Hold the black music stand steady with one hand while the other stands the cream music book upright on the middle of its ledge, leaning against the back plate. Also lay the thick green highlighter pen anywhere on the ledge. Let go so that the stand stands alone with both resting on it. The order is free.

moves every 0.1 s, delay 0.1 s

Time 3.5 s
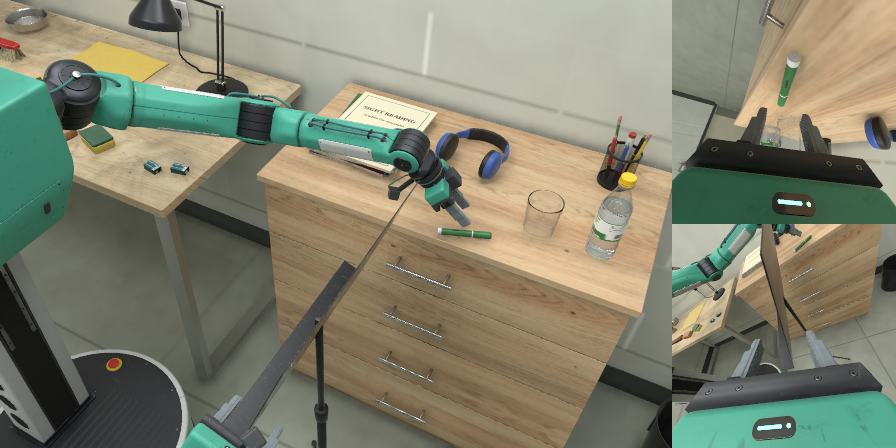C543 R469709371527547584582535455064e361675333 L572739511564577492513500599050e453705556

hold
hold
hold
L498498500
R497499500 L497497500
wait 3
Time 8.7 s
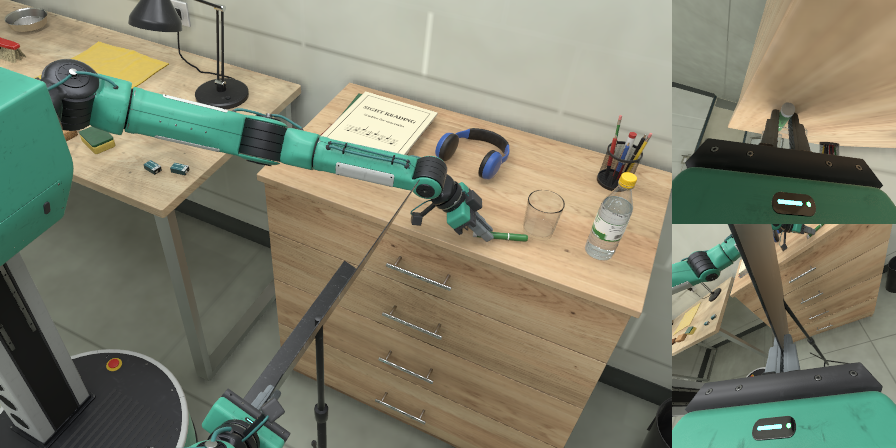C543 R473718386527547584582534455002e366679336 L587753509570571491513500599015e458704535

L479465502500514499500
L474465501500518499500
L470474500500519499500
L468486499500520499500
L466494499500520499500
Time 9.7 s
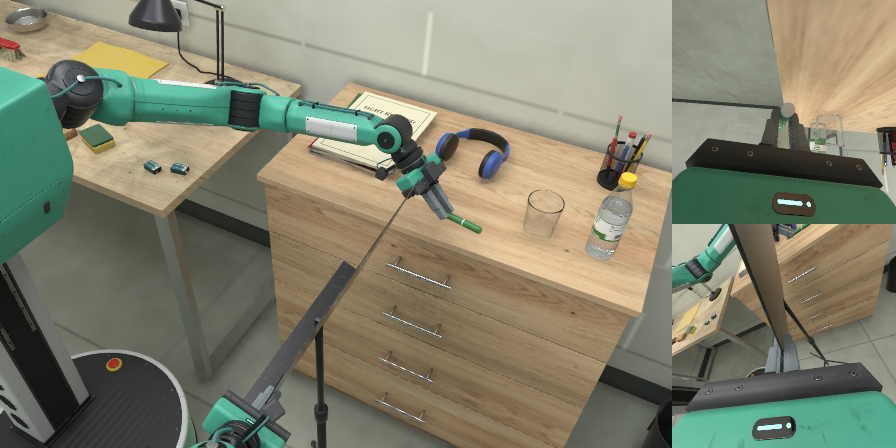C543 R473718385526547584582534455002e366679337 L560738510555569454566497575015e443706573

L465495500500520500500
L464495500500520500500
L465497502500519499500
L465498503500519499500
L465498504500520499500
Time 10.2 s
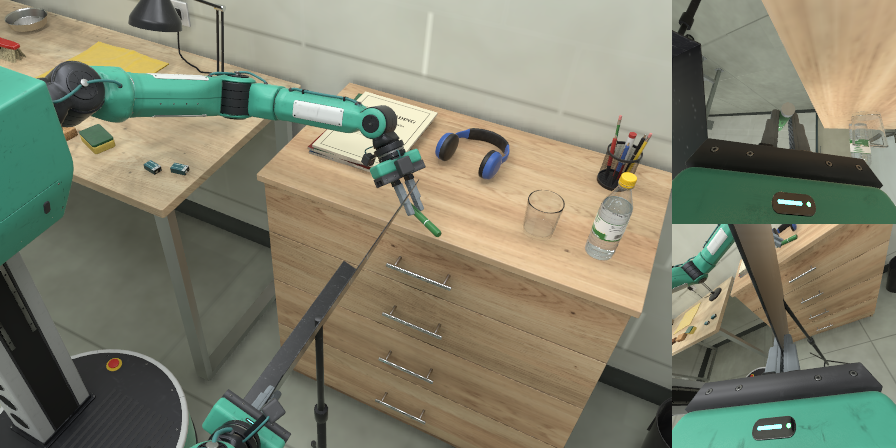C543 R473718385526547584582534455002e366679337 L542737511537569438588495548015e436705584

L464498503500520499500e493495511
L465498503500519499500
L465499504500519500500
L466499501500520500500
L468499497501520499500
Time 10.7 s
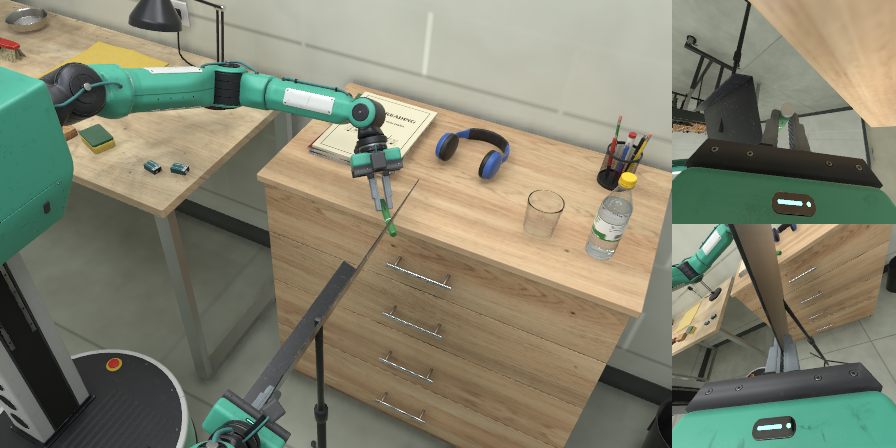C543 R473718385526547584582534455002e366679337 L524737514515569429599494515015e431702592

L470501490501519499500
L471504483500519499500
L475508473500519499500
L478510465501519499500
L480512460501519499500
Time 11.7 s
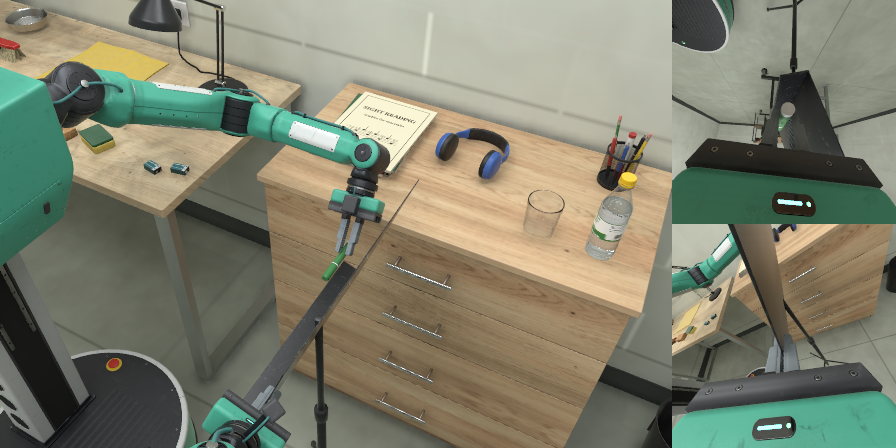C543 R473718385527547584582534455002e366679337 L502748488472570435588491453014e439713575

L502508500
hold
L498499500
hold
hold
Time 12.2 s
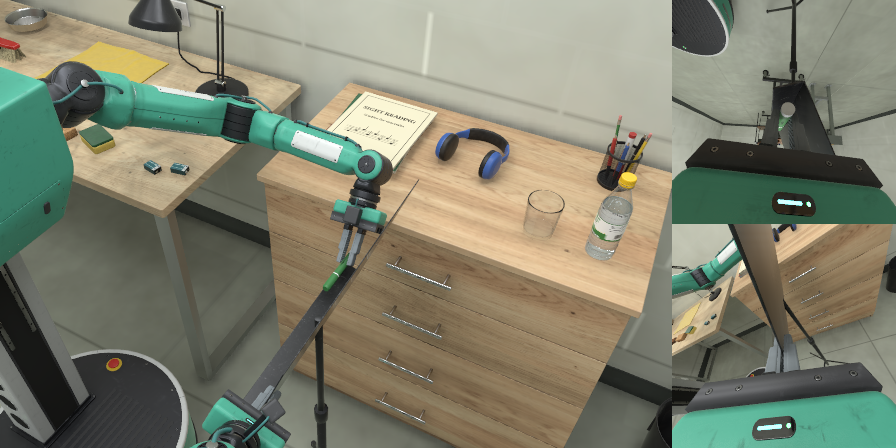C543 R473718385527547584582534455002e366679337 L503753487471570435587491452014e439715572

L499503501
L499508501
L500510500
L501509500501499500500
L500505500
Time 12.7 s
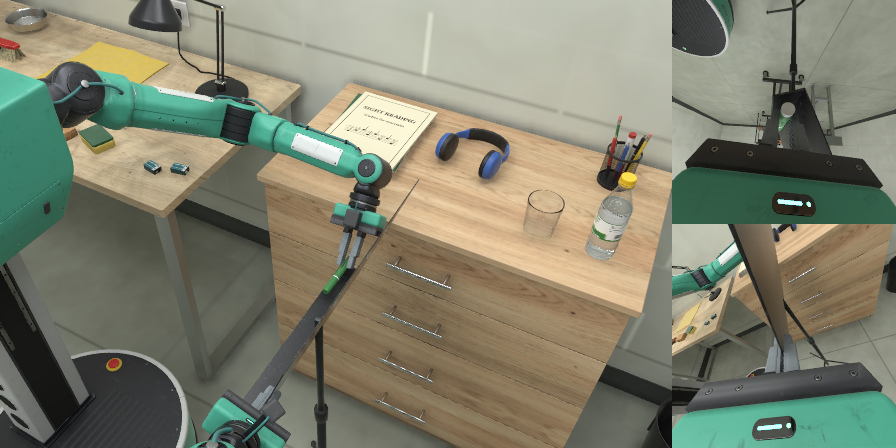C543 R473718385527547584582534455002e366679337 L504756488471570435587491452014e439716572

L499501500500500500515
L499499500499500500511
L498500500500500500500
hold
hold
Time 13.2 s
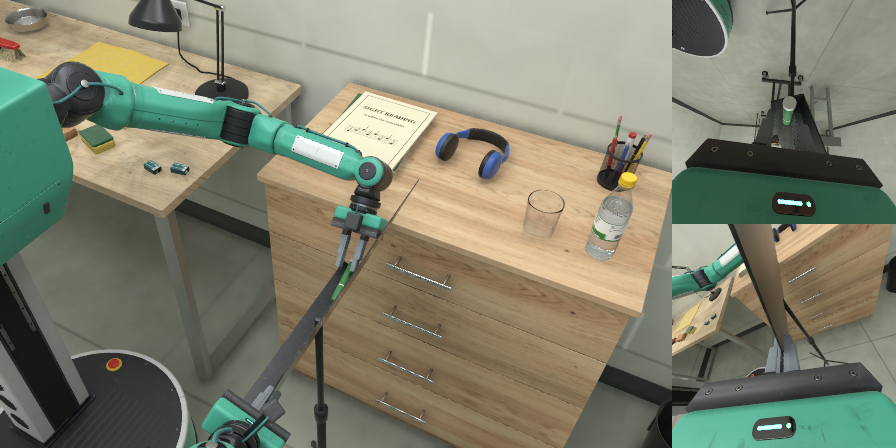C543 R473718385527547584582534455002e366679337 L504757487471570435587491452025e439717571

hold
L496486502
L492471506500500499505
L489459514502498497500
L487457523505496495503
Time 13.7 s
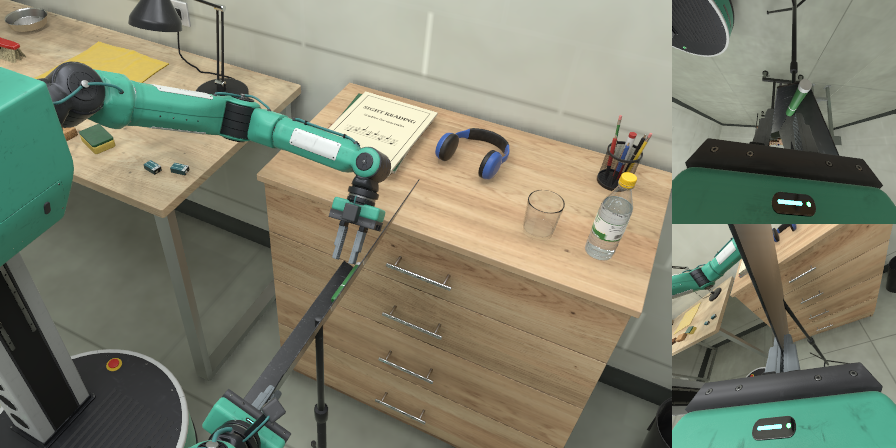C543 R473718386527547584582534455002e366679337 L502750489472571435587491452031e439715574

L490465533508494492500
L495476539510492489504e483467538
L498482543511491488500e481463537
L498483544512490488505
L499484544512490488500
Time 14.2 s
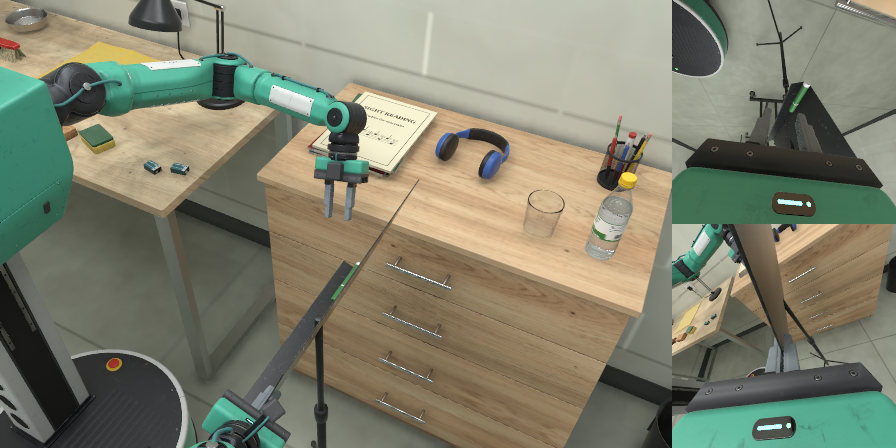C543 R473718385527547584582534455002e366679337 L500736508495584446591482463041e430698594

L499484544512491488504
L498483544511491487500
L497481544511491487504
L496480544512491488500
L495480543512490488505e475438508
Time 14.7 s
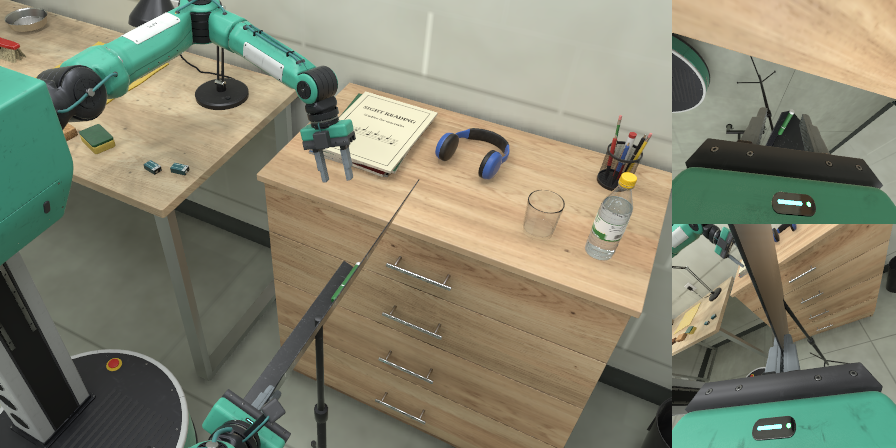C543 R473718385527547584582534455002e366679337 L500727532524591466590467474049e417668610

L496482543511490487500e476447503
L500482545511491486505e476451500
L504485549509493485500e477458498
L508489554507494484504
L514492555504496482500
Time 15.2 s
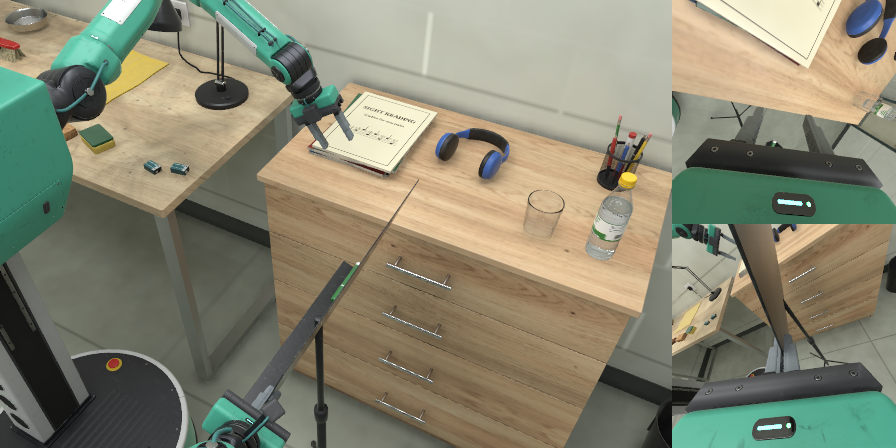C543 R473718385527547584582534455002e366679337 L501719557551585488583448480063e403637612

L520495552501499482504
L524500547498502482500
L528505544495503482503
L530508544493505482500
L532508544493506483504
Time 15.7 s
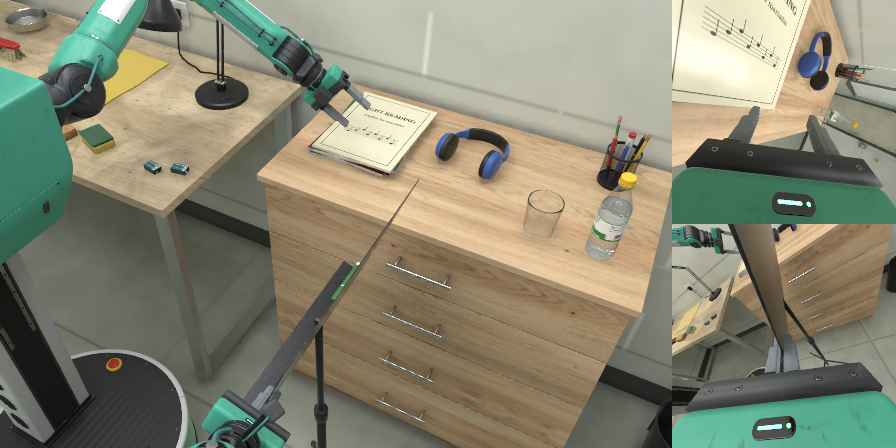C543 R473718385527547584582534455002e366679337 L515719582575564484562423482070e396634613

L532508545494507483500
L531508543494507483500
L526513537495505487500
L521517529496502492500
L513517518498500496500
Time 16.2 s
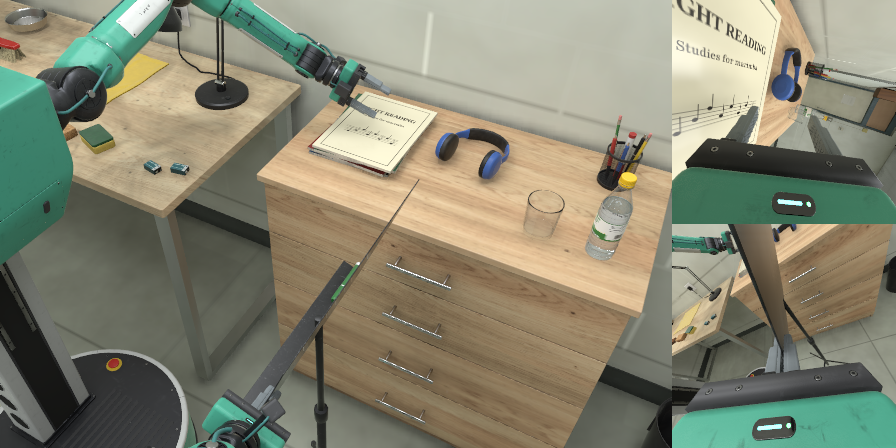C543 R473718386527547584582534455002e366679337 L531725604586540469538408486074e408645612

L506513510
L502507504
hold
hold
hold
L498507501
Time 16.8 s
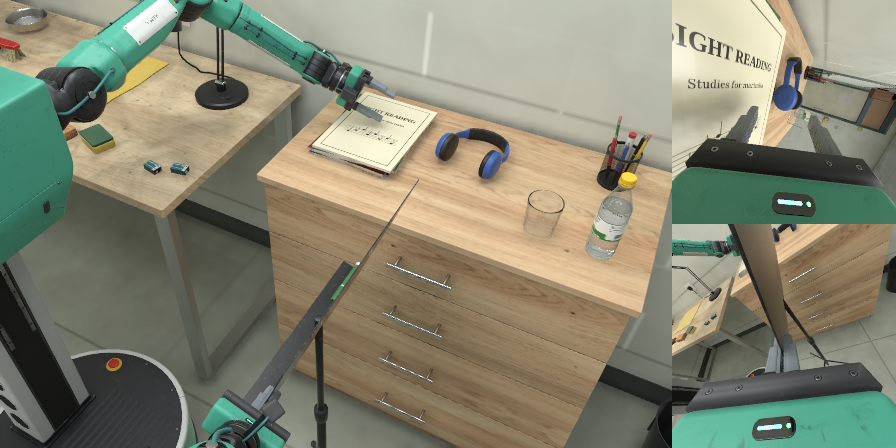C543 R473718385527547584582534455002e366679337 L534730608587538469536407487074e412654612

L498514501
L497517500
L495512499
L486506499
L475506499
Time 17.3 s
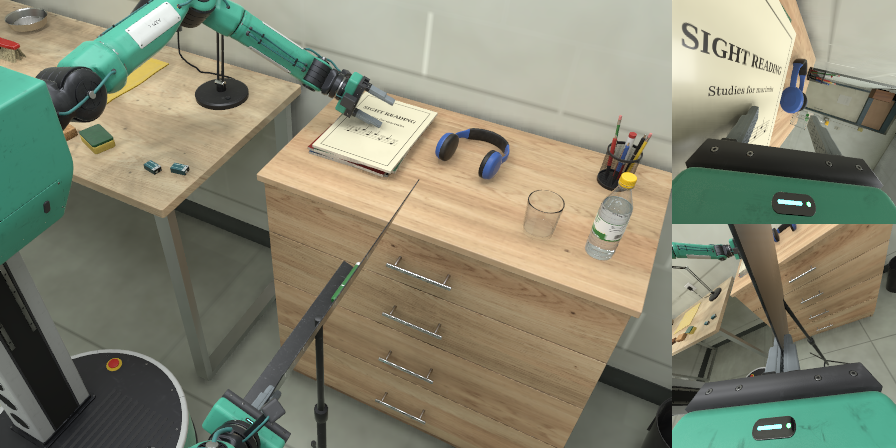C543 R473718385527547584582534455002e366679337 L534736608587537469535407487073e413658612

L469506499500501501500
L468507498
L467507498
L466506498501500502503
L469503497
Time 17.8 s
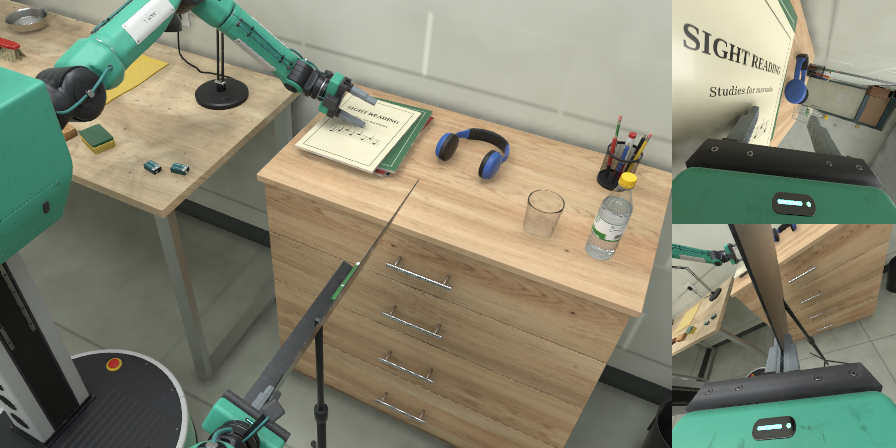C543 R473718385527547584582534455002e366679337 L521736608588535468533406488072e408649613

L473498497
L476491504499503501500
L477484514498505498500
L471486524497507494500
L464492532496508491500
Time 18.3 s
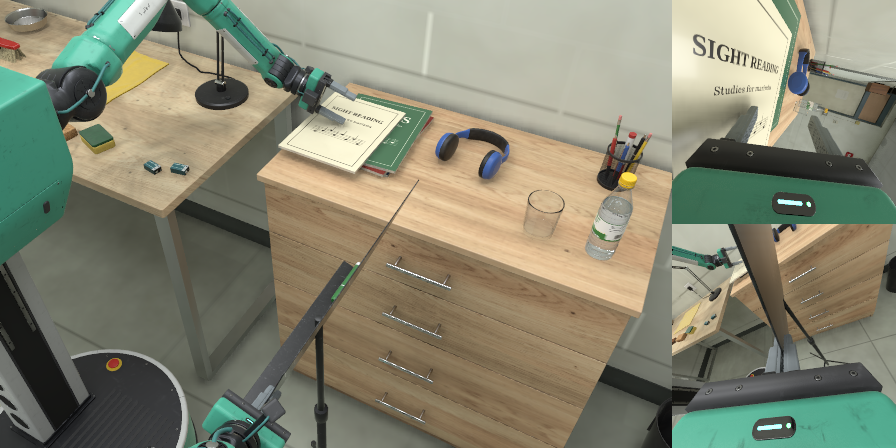C543 R473718386527547584582534455002e366680337 L508732611587534466532406488075e404640613

L460496537495509491500
L461497540495509491500
L465499538496509490500
L468503533496508491500
L479513521497506494500
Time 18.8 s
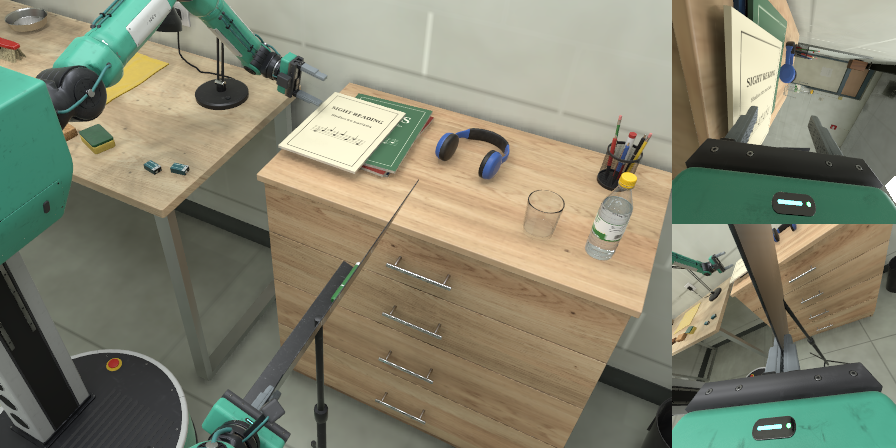C543 R473718385527547584582534455002e366680337 L489730630585517450515402492075e405647614

L490522510498503496500
L496524503
L499519500500500499500
L499510500
L499502500
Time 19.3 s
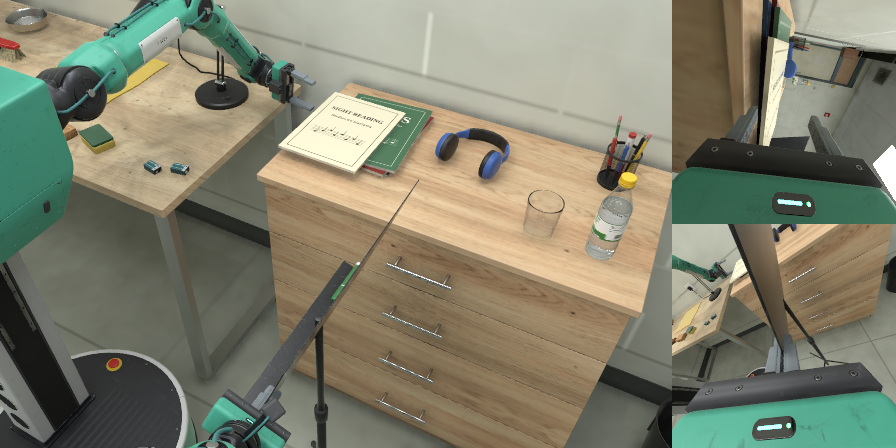C543 R473718386527547584582534455002e366680337 L484740637582510444509401494075e410663614

hold
hold
L508501495
L517503490
L521503487
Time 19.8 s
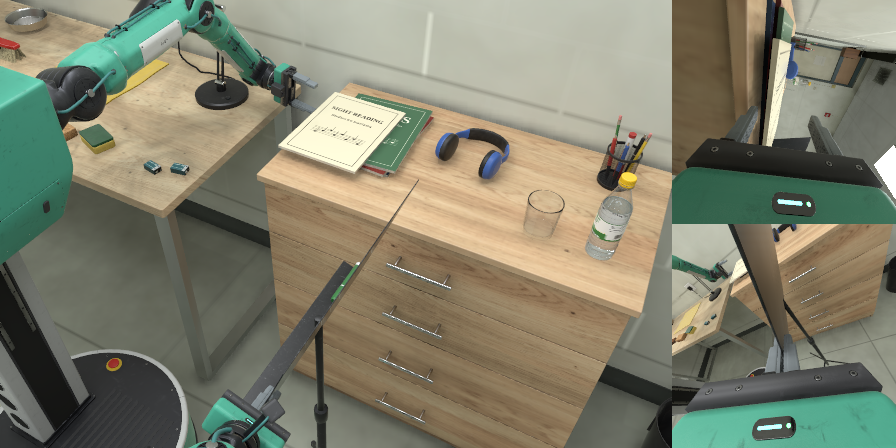C543 R473718385527547584582534455002e366680337 L486741635583510445509401494075e411664613

L520500486
L520498485
L519497485
L517497488
L514498492
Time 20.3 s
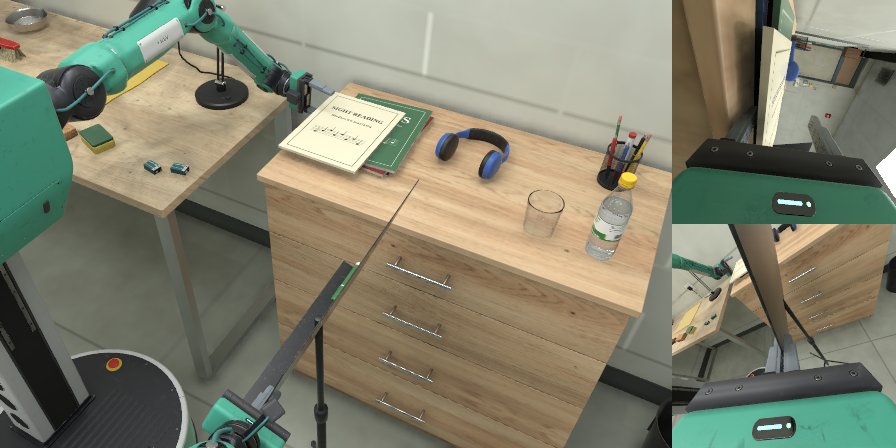C543 R473718385527547584582534455002e366680337 L498742627583510445508401494075e411665613

L507499496
hold
L499498500
L499498500500500500460
L499498500500500500460
L500498500500500499460
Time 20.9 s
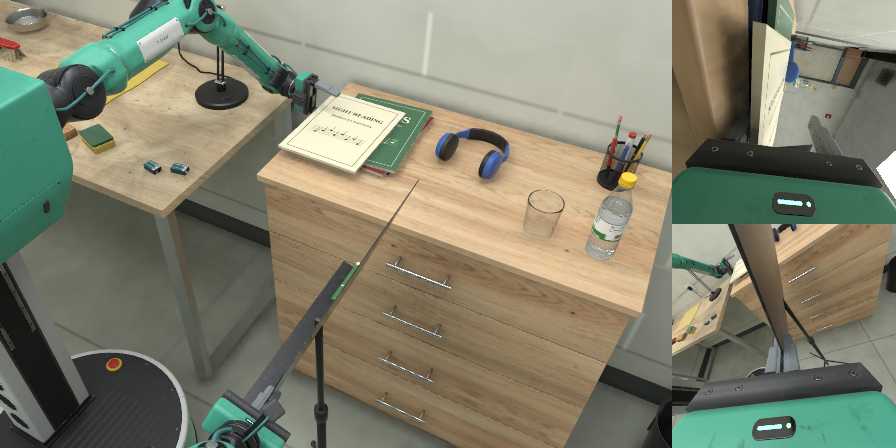C543 R473718385527547584582534455002e366680337 L501742626583511445509401494074e412665613

L499499500500500499460
L499499500500500500466
hold
hold
L498496499
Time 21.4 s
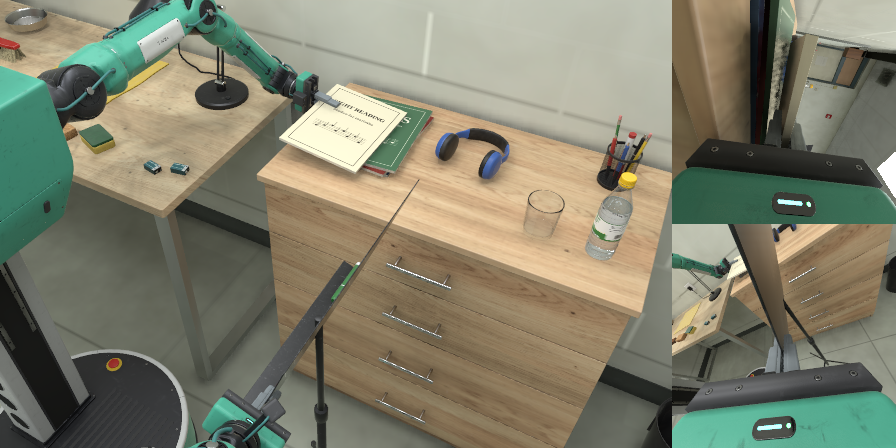C543 R473718386527547584582534455002e366680337 L501742626583511445509401494008e412666613

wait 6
L498497499
hold
hold
hold
L498485491
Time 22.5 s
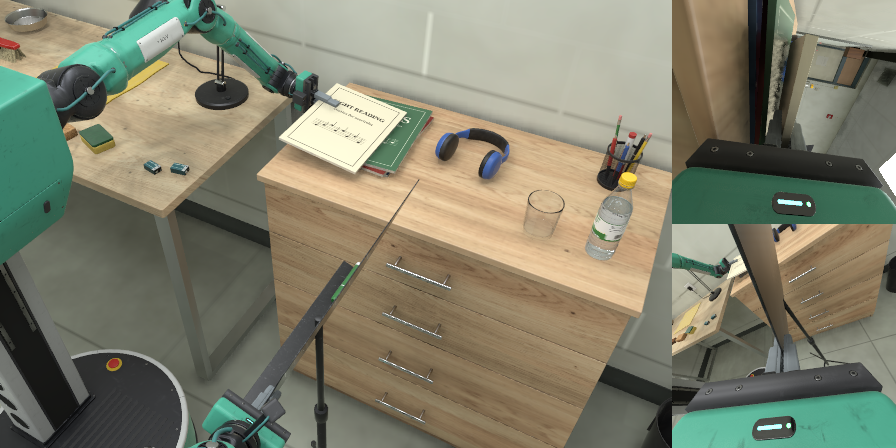C543 R473718386527547584582534455002e366680337 L501742626583512445509401493008e411665613

L498473482500501498500
L497461473500503496500
L496457466500505495500
L498458460500506493500
L499463453501508491500
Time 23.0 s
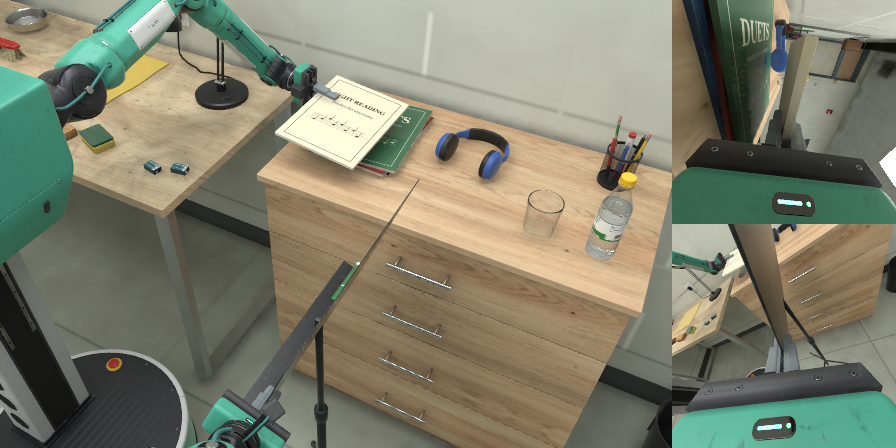C543 R473718385527547584582534455002e366680337 L500729616581510442506401491008e405651615

L499472449501510489500
L498477447501512487500
L498481444501513486500
L498482443501513486500
L497482442501512486500
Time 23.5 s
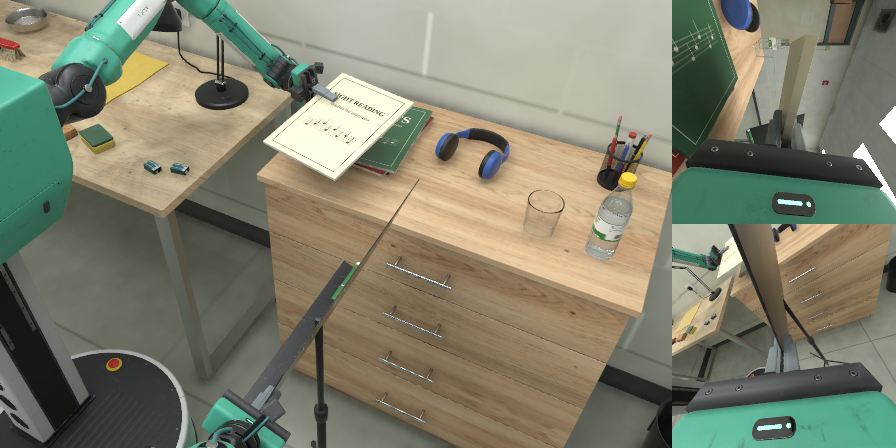C543 R473718386527547584582534455002e366680337 L500715589569498428484402487008e401645615

L497481443501512486500
L498481444501513486500
L498481445501513486500
L496481445501512486500
L494481444501512485500
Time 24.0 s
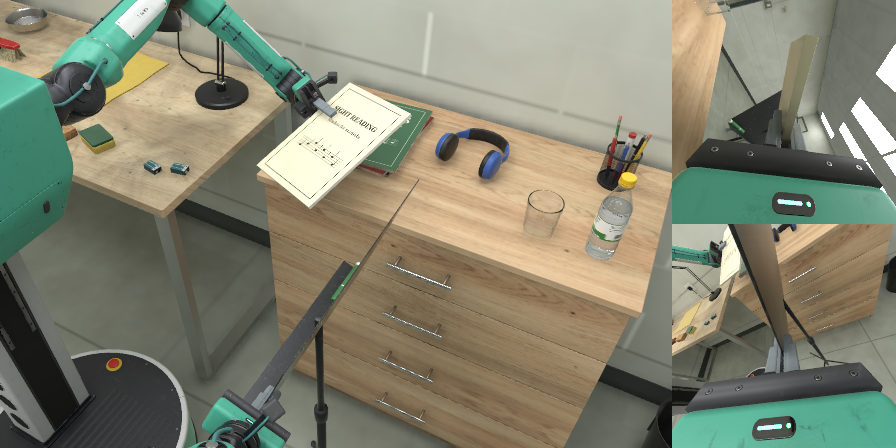C543 R473718385527547584582534455002e366680337 L499707559549487414458410489008e403650615

L493483443501513486500
L493485443501513486500
L494486445501513486500
L494488447501513486500
L494490450501513487500
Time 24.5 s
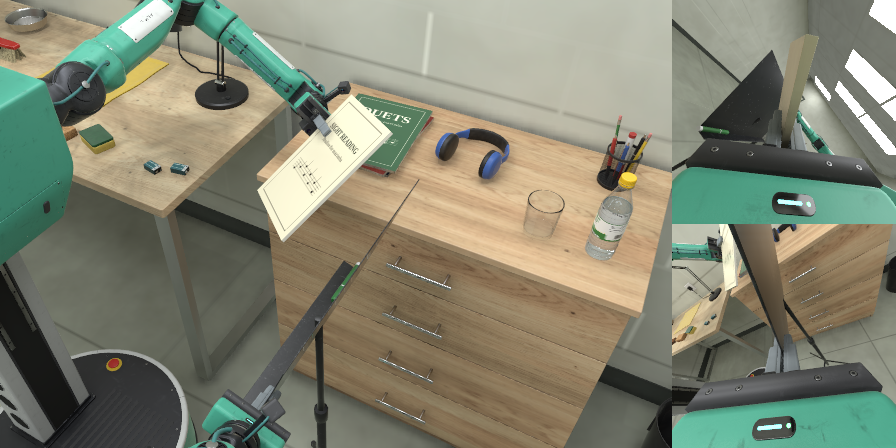C543 R473718385527547584582534455002e366679337 L495699530523482404434425498008e410659614

L492491452501512487500
L491493453501512486500
L491494453501513486500
L493495454501513487500
L494495454501512487500
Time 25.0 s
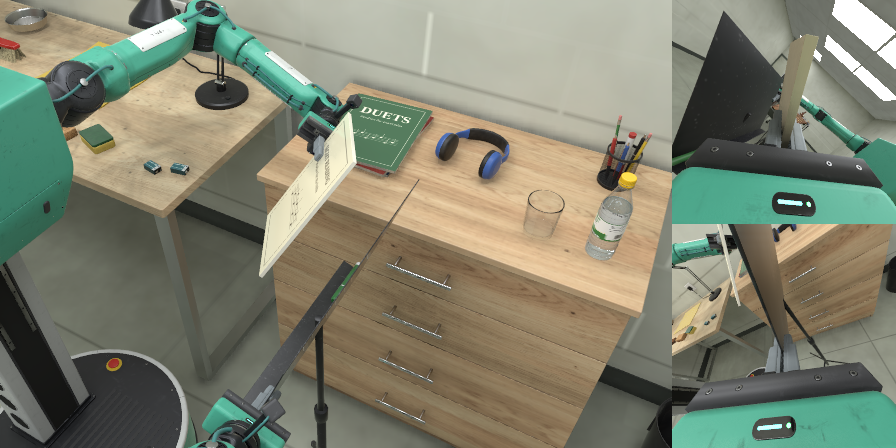C543 R473718385527547584582534455002e366679337 L491696505495486401418444513008e420674608

L493495455501512487500
L492495455501512487500
L491495454501512487500
L490495453501512487500
L491496455501512488500e530514463
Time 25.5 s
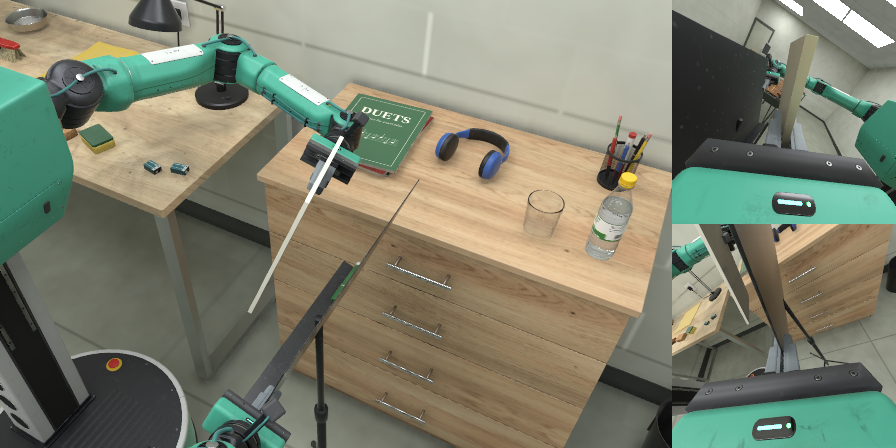C543 R473718386527547584582534455002e366679337 L488695480469496405412465531008e435688594

L492499456501512488500
L498505460501509491500
L504511463500506494500
L509516471
L511517477
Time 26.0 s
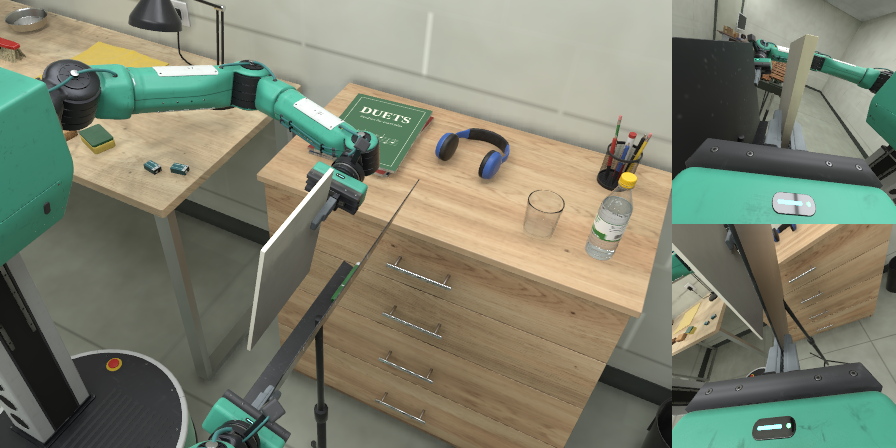C543 R473718385527547584582534455002e366680337 L486698458451507413414481547008e448694574

L509515484499500500500
L507510488
L503505494
hold
L498498500
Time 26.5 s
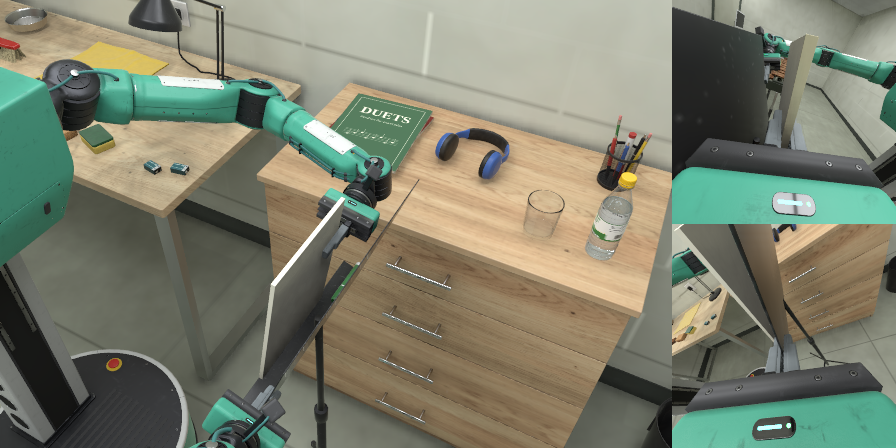C543 R473718385527547584582534455002e366679336 L491705450451508413414482547008e452698564

L499497500498500501500
hold
L498498500499500501500
L498499500
L498502500499500501500
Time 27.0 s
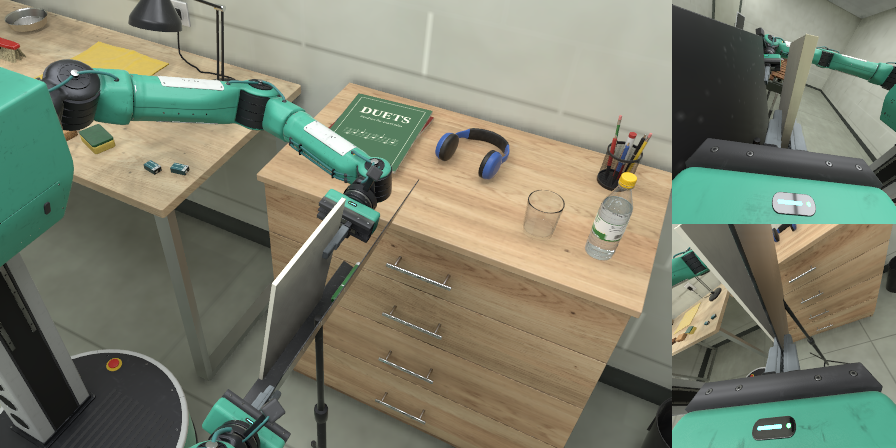C543 R473718385527547584582534455002e366679337 L491705450451507413414482547008e452699564

L499505500
L499506500498500501500
L499505501
L498503501
L498501500500500500540
